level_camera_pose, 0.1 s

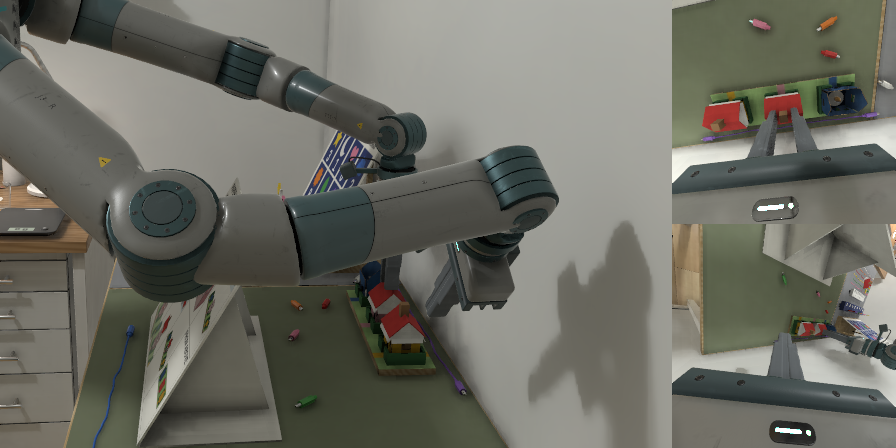R 147 391 949, -15 76 64, -17 -65 74, 0. L 120 511 1355, 0 100 0, -15 0 99, 26. Base. Camera 1412, 1 29 96, 100 -5 0
R537598487485576564483435574000 L530628589500600500485500599026 B500500500

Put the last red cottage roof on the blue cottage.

L530627589500600500485500599026
